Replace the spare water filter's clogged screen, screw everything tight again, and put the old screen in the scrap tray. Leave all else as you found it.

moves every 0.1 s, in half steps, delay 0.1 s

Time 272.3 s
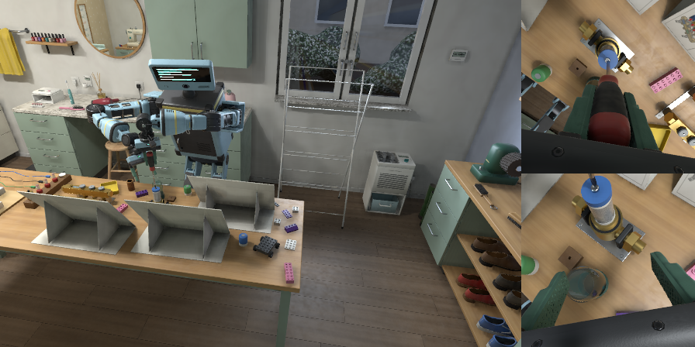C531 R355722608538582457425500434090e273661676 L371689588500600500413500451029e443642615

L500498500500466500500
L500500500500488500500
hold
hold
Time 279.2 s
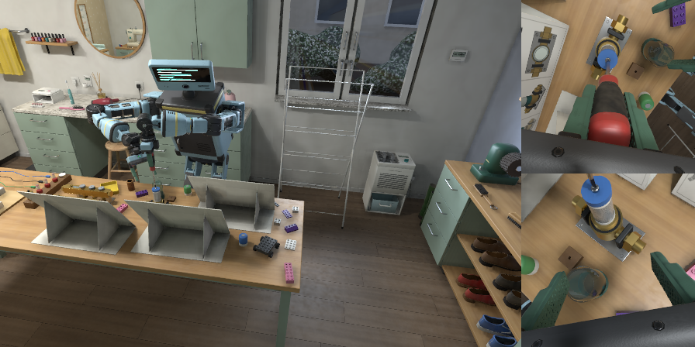C531 R355722608538582457425500434090e273661676 L372689588501600500472501596029e444645614

L500498500500394502500e502492502
L498498500500392500500
L496498501500394500500
L496502501500396500500e496492503
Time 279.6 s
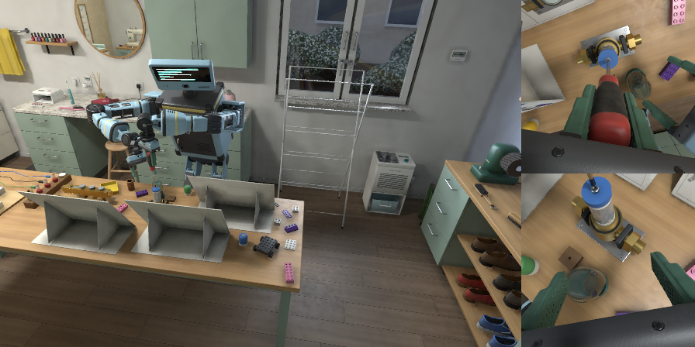C531 R355722608538582457425500434090e273660676 L372689588500600500418500557029e444644614

L498498498500396500500
L498498498500394500500
L502502498500398502500e500490502
L502500498500416502500
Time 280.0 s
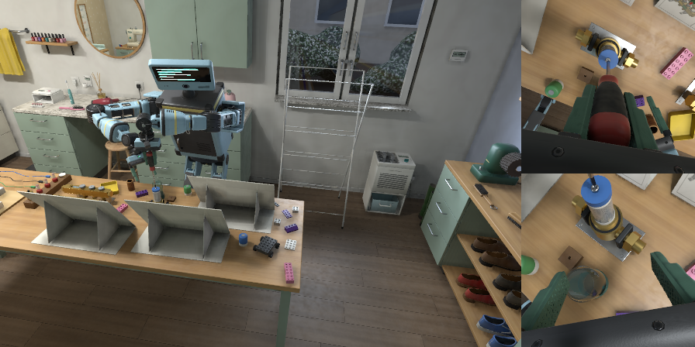C531 R355722608538582457425500434090e273660676 L371689588500600500402500482029e443643615

L500498498500436500500
L500506502500464500500
hold
hold
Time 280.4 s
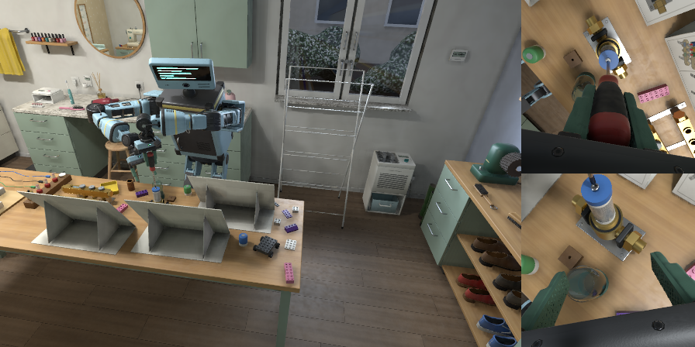C531 R355722608538582457425500434090e273660676 L372690588500600500422500438029e444642615

hold
L500502500
L500506500
L500508500
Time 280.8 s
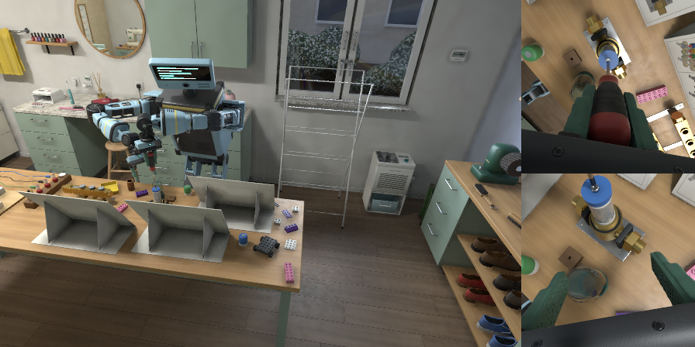C531 R355722608538582457425500434090e273660676 L372690588499600500421499438029e444642615

L500506500
L500506500
L496508499500502498500
L496508501500512498500
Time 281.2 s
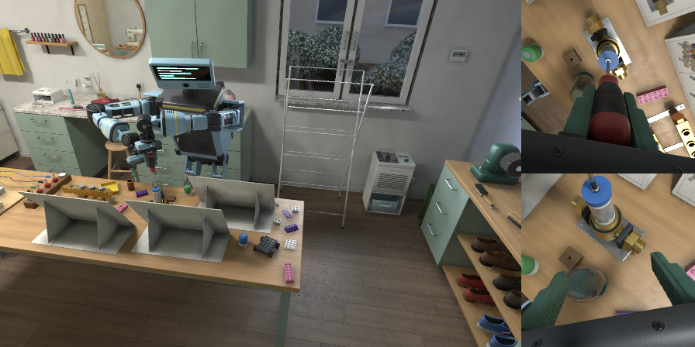C531 R355722608538582457425500434090e273660676 L371691588500600500421500438029e443642615

L500508500500524500500
L502510500500538502500
L502510500500552502500e503504495
L500510500500564500500
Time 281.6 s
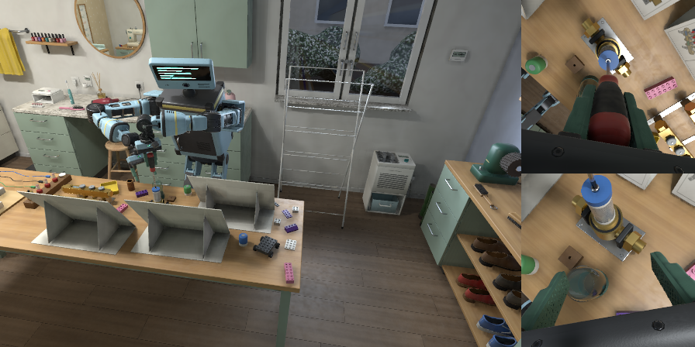C531 R355722608538582457425500434090e273660676 L372691588500600500408500461029e444643615

L500510500500572500500
L500508500500576500500
L500508502500576500500
L500508502500570500500e501506496
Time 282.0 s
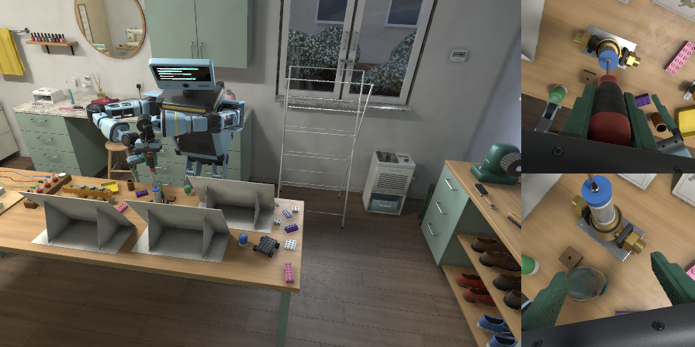C531 R355722608538582457425500434090e273660676 L372691588500600499401500514029e444645614

L500510498502558500500
L498510498502534500500
hold
hold
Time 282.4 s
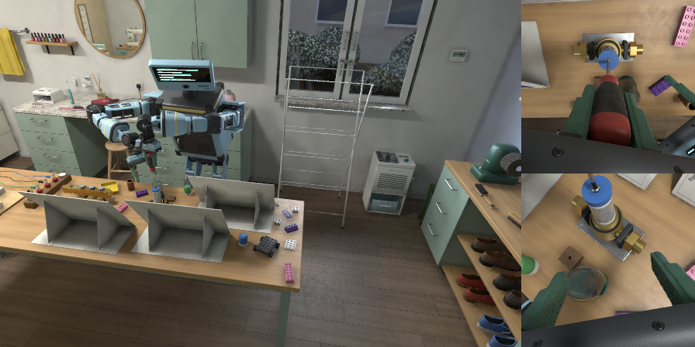C531 R355722608538582457425500434090e273661676 L372691588501600499408501540029e444645614

hold
L500510500500518502500
L500510498502536502500
L500510498502538502500
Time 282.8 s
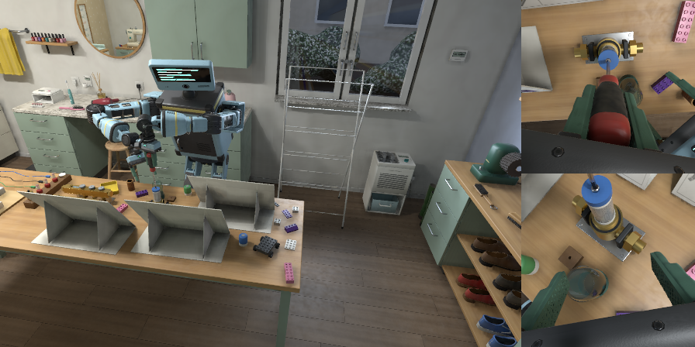C531 R355722608538582457425500434090e273661676 L372691588500600499412501548029e444645614

L498508500500530500500e502502500
L498508500500518500500
hold
hold
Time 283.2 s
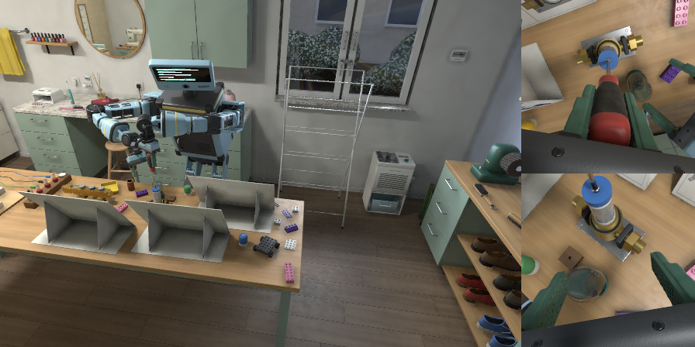C531 R355722608538582457425500434090e273661676 L372691588501600499422501563029e444645614

L498508500
L500508500500502502500
L500508500500518502500
L500510498502532502500
L498508498502536500500
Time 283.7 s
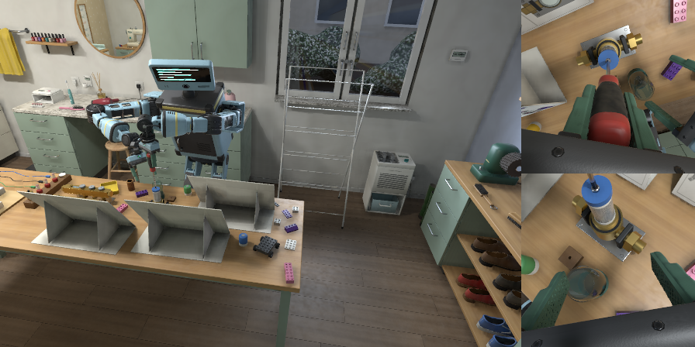C531 R355722608538582457425500434090e273661676 L372691588500600499428501569029e444645614

L498508500500530500500
L500508500500518502500
hold
hold
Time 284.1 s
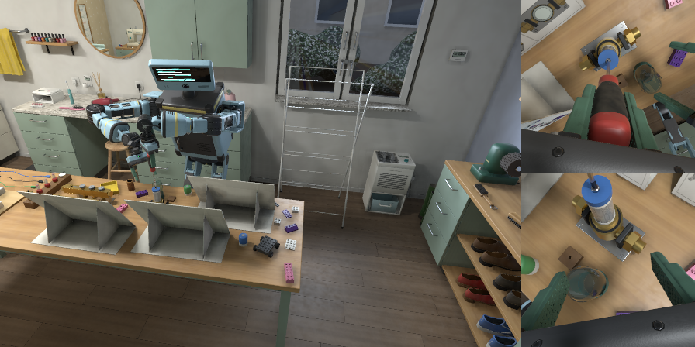C531 R355722608538582457425500434090e273661676 L372691588500600499441501581029e444646613

hold
L498508500500518500500
L498508500500534500500e500500500
L498510498502536500500
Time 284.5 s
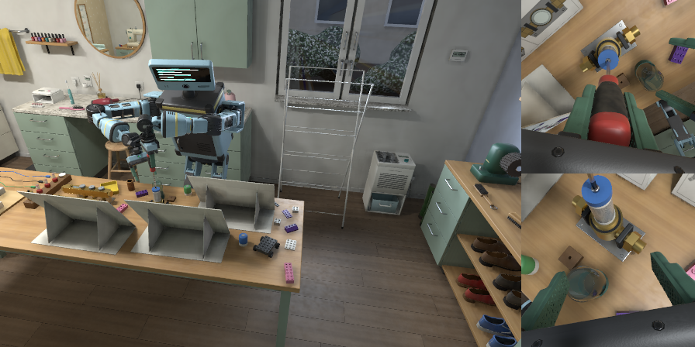C531 R355722608538582457425500434090e273660676 L372691588501600499451501587029e444646614

L500510498502530502500
L500510500500518502500
L500510500500508502500
hold
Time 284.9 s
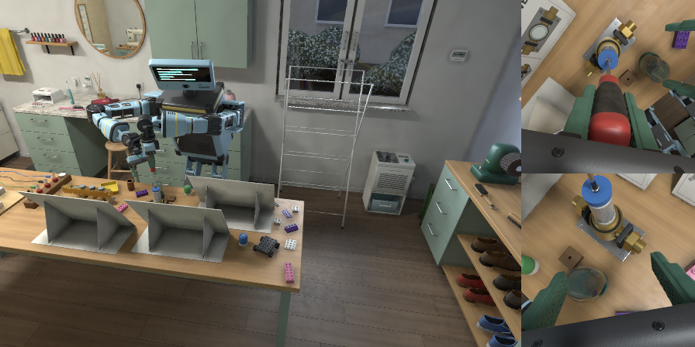C531 R355722608538582457425500434090e273660676 L372691588500600499464501593029e445646614

hold
L498508498502518500500
L498508500500534500500
L498508500500536500500
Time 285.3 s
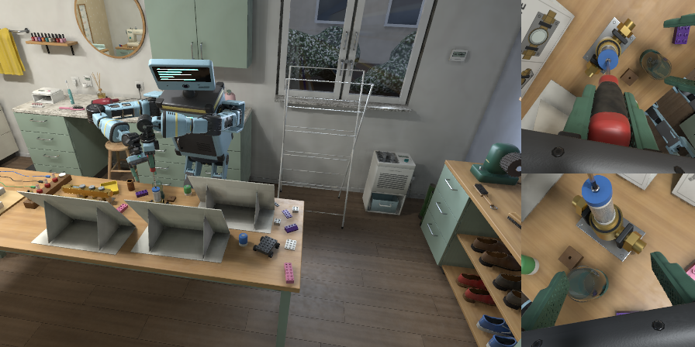C531 R355722608538582457425500434090e273660676 L372691588501600499476501597029e444647614

L500508498502530502500
L500508498502518502500
hold
hold
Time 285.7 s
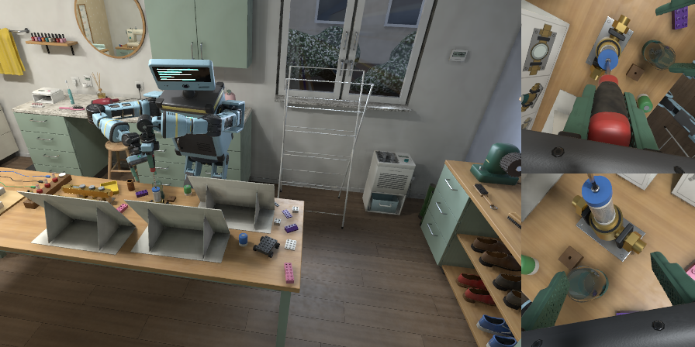C531 R355722608538582457425500434090e273660676 L372691588500600499489501599029e444647613

L498508502500518500500
L498508502500536500500
L502508498502538502500e504502499
L502508500502530502500
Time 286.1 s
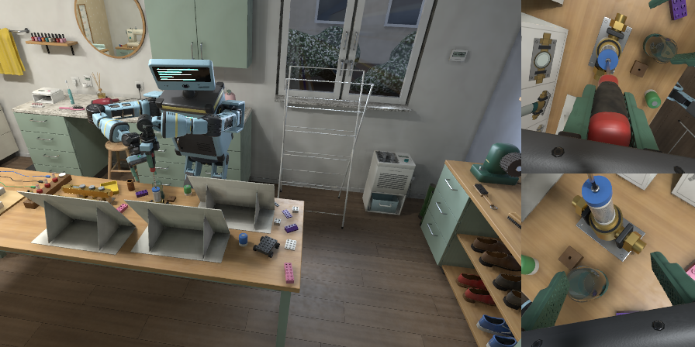C531 R355722608538582457425500434090e273660676 L372691588500600499508501600029e444647613

L498508500502518500500
hold
L498508500
hold
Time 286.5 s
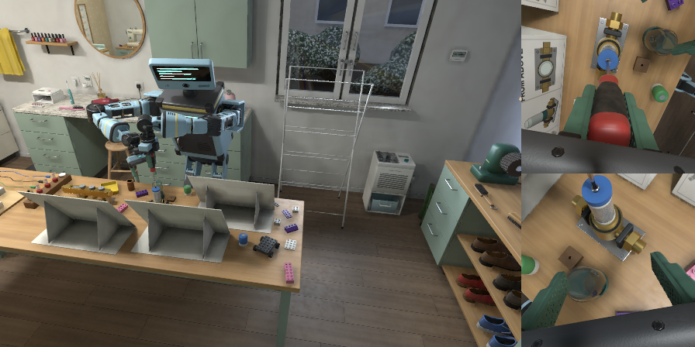C531 R355722608538582457425500434090e273660676 L372691588501600499516501599029e444647614

L502508500502504502500
L502508500502518502500
L498508502500532500500
L498508502500536500500
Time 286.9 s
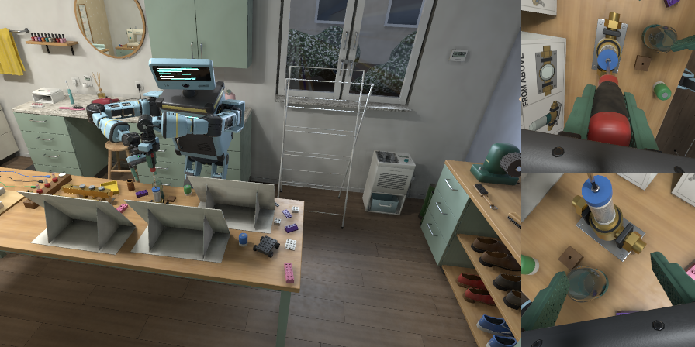C531 R355722608538582457425500434090e273660676 L372691588500600499524501597029e445647613

L498508500502530500500
L498508500502518500500
L498508500502508500500
hold
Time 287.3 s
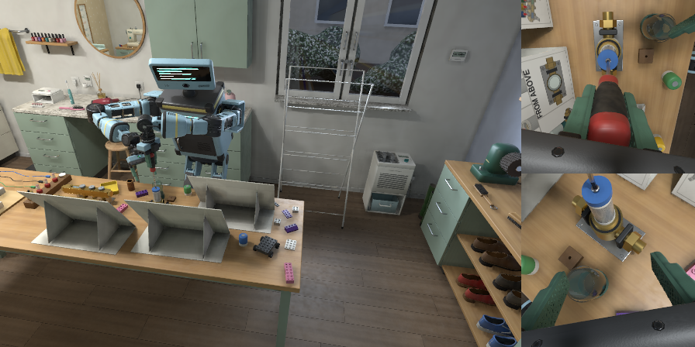C531 R355722608538582457425500434090e273660676 L372691588501600499540501591029e444648613

hold
L500508500502510502500
L500506500502518502500
L498508500502520500500
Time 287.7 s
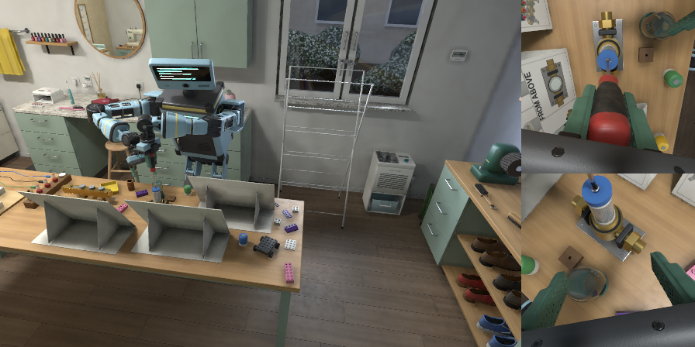C531 R355722608538582457425500434090e273660676 L372691588500600499544501590029e444648613

L498508500502518500500
hold
hold
hold
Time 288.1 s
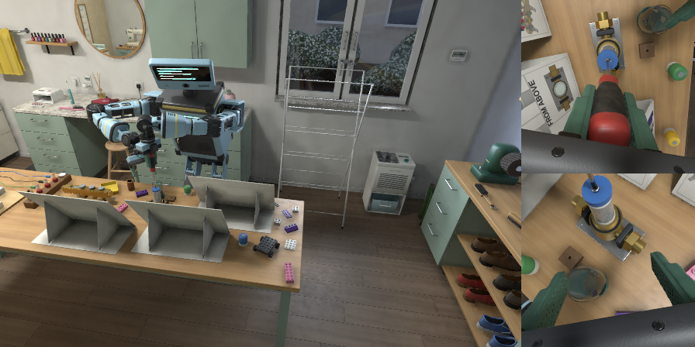C531 R355722608538582457425500434090e273660676 L372691588500600499552501585029e444648613

L500508502500512502500
L500508502500520502500
L498508498502520500500
L498508500502516500500
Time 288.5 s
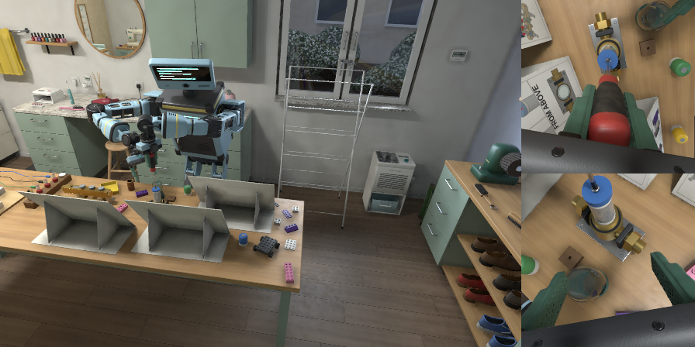C531 R355722608538582457425500434090e273660676 L372691588500600499560501580029e445649613

L498508500502510500500
Le502498500
hold
hold
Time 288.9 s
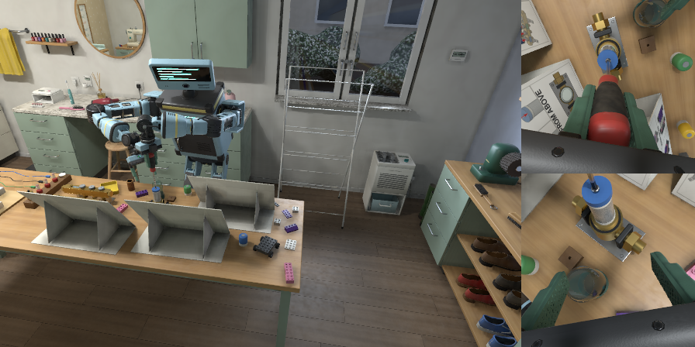C531 R355722608538582457425500434090e273661676 L372691588500600499564501577029e444648613

L502508502500514502500
L502508498502524502500
L500508498502524500500
L500508498502520500500
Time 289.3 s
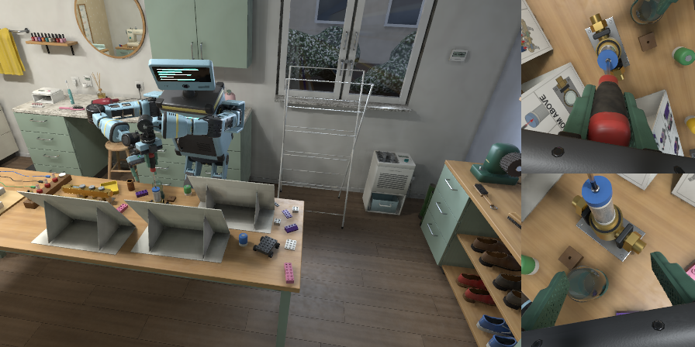C531 R355722608538582457425500434090e273660676 L372691587500600499573501569029e444648613

L500508502500514500500
hold
hold
hold
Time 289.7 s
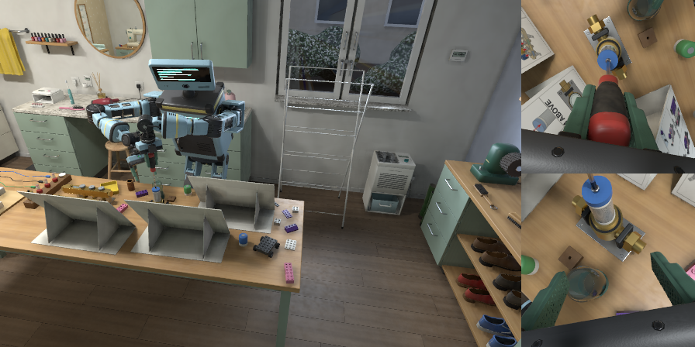C531 R355722608538582457425500434090e273660676 L372691588500600499577501564029e445649613

L500508498502512500500
L500508498502524500500
L500508498502524500500
L500508502500520500500
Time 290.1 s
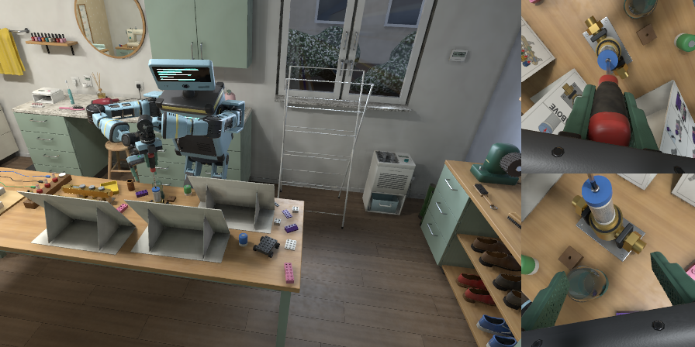C531 R355722608538582457425500434090e273660676 L372691587500600499583501556029e444649613

L500508502500512500500
L500508500
hold
hold
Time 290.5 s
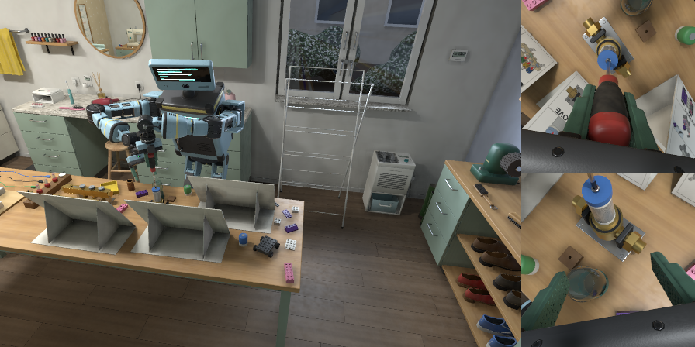C531 R355722608538582457425500434090e273660676 L372691587499600499586501551029e444649613

L500508498502514500500
L500508498502526500500
L496508503500526498500
L496508503500520498500
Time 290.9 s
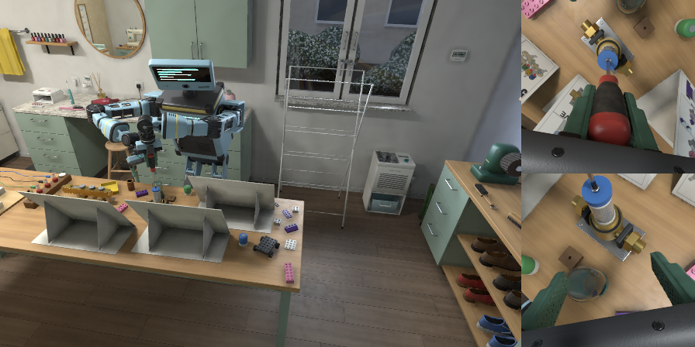C531 R355722608538582457425500434090e273660676 L372691587499600500591501541029e444650613

L500508502500514500500
hold
hold
hold
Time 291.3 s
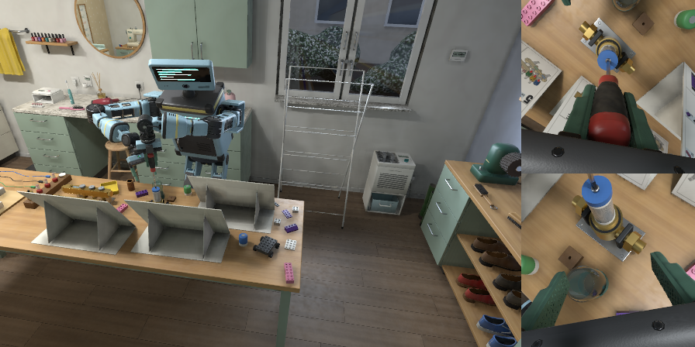C531 R355722608538582457425500434090e273660676 L372691588500600499594501535029e444650613

L500508500502514500500e498498500
L500508500502524500500
L498508500502526500500
L498508500502522500500
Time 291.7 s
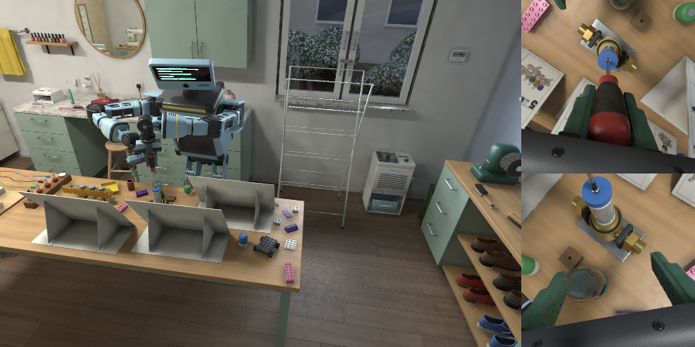C531 R355722608538582457425500434090e273660676 L372691587499600499597501525029e444649613

L498508500502514500500
L500508500
hold
hold
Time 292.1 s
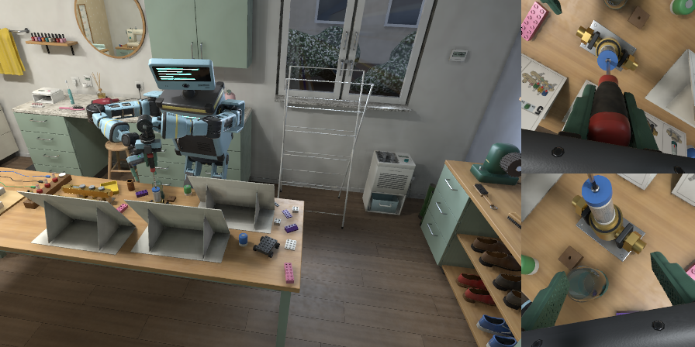C531 R355722608538582457425500434090e273660676 L372691587500600499598500518029e444649613

L498508500502514500500
L498508500502524500500
L500508502500526500500
L500506502500522500500
